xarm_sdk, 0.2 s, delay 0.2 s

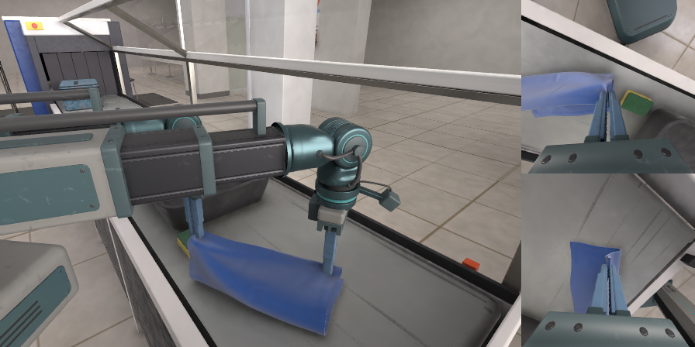R 293 -675 146, 0 0 -100, -96 27 0, 3. L 362 -399 146, 0 -1 -100, 28 96 -1, 4. Camera -139 -611 529, 90 13 -42, 13 -99 -1
right.set_servo_cartesian([293.0, -674.7, 145.8, -179.9, -0.1, -105.9])
right.set_gripper_position(29)
left.set_servo_cartesian([362.4, -398.8, 146.2, -179.7, 0.3, 163.8])
left.set_gripper_position(41)

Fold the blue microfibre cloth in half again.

right.set_servo_cartesian([324.2, -682.9, 145.7, -180.0, -0.2, -105.9])
right.set_gripper_position(2)
left.set_servo_cartesian([373.3, -401.6, 145.7, -179.8, 0.2, 163.8])
left.set_gripper_position(0)
